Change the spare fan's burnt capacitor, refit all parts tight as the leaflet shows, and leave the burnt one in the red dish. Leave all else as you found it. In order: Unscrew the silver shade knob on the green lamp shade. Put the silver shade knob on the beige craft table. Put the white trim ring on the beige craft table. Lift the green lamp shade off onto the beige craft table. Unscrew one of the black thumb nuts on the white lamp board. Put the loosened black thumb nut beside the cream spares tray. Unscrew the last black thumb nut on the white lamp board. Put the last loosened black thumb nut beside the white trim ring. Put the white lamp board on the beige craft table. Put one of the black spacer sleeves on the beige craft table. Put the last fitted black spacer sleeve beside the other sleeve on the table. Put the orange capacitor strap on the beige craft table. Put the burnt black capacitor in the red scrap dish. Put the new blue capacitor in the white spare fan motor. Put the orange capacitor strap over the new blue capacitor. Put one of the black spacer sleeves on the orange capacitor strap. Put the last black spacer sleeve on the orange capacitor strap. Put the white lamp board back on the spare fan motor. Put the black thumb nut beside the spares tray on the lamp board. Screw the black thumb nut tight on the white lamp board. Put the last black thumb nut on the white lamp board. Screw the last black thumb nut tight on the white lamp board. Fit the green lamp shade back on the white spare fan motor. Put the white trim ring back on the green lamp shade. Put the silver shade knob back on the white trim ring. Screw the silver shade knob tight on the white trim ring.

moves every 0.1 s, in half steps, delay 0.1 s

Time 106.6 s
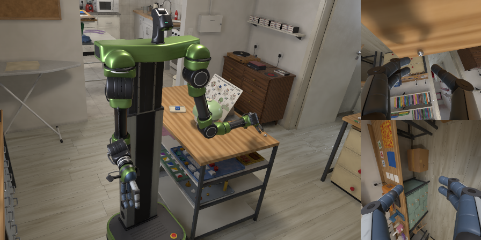C527 R471702462525578443455562565072t500455646i512544647m488544647e439717575 L668746717560571537467479592042t500530645i512471646m488471647e560712643

L562544541500494500500
L546534532
L535526524
L525518516500498500500
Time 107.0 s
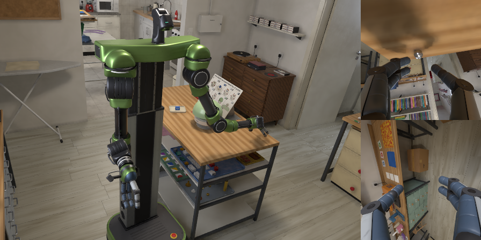C527 R471702462525578443455562565072t500455646i512544647m488544647e439717575 L679754724559571539465479591042t500530645i512471646m488471647e574705650

L516512512
L511508508
hold
hold
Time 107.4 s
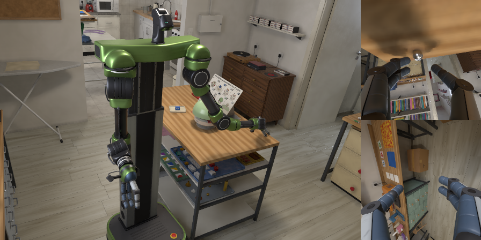C527 R471702462525578443455562565072t500455646i512544647m488544647e439717575 L682756726558571539464479591042t500530645i512471646m488471647e579701652

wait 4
L496498499
L494498498
hold
hold
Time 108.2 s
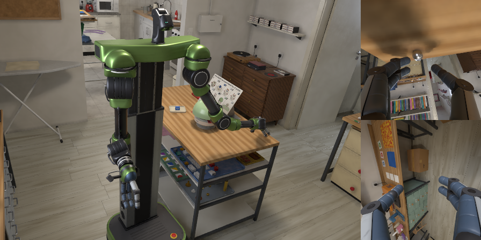C527 R471702462525578443455562565072t500455646i512544647m488544647e439717575 L682756726558571539464479591042t500530645i512471646m488471647e579701653

hold
hold
Li500514501
Li500523493
Li500523492
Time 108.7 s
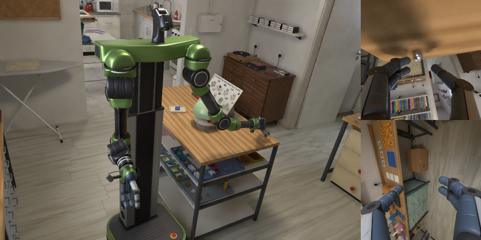C527 R471702462525578443455562565072t500455646i512544647m488544647e439717575 L682756726558571539464479591041t500530645i512473647m488471647e579701652

Li500522490
Li500520488
Li500519487
Li500518485
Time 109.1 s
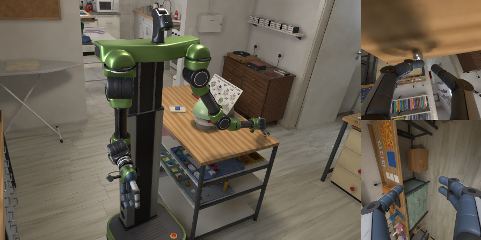C527 R471702462525578443455562565072t500455646i512544647m488544647e439717575 L682756726558571539464479591027t500530645i512501636m488471647e579701652

Li500513486
Li500508488
Li500504490
Li500502491
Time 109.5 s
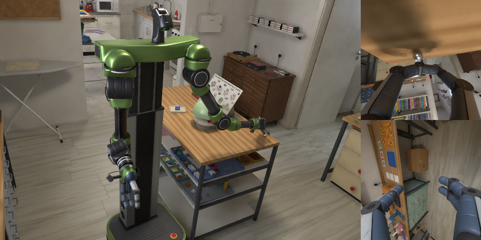C527 R471702462525578443455562565072t500455646i512544647m488544647e439717575 L682756726558571539464479591018t500530645i512519619m488471647e579701652

Li500501492
Li500501492
Li500500492
L498500499501496498500i500500497
